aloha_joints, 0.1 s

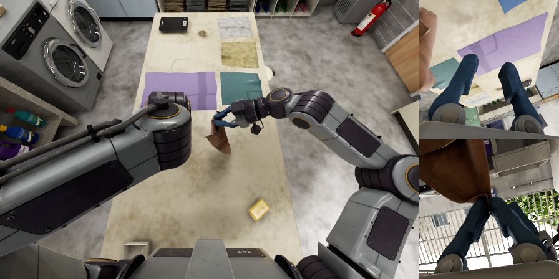R joints 105 41 86 94 34 -38 -99, 434 -27 1137, 0 87 -50, -100 0 0, 1. L joints 156 2 49 99 58 -38 -36, 412 98 1164, 37 17 -91, 47 81 34, 25. Torso joints 512. Base. Head 0 69. Camera 216 0 1529, 36 0 -93, 0 -100 0
[2.719, 0.043, 0.858, 1.735, 1.012, -0.659, -0.635, 0.34, 1.824, 0.712, 1.507, 1.644, 0.602, -0.658, -1.733, 0.02, 0.512, 0.000, 0.000, 0.000, 0.002, 1.200]

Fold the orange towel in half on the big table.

[2.738, 0.114, 0.838, 1.798, 0.975, -0.619, -0.716, 0.48, 1.899, 0.689, 1.507, 1.627, 0.708, -0.643, -1.791, 0.00, 0.512, 0.000, 0.000, 0.000, 0.003, 1.200]
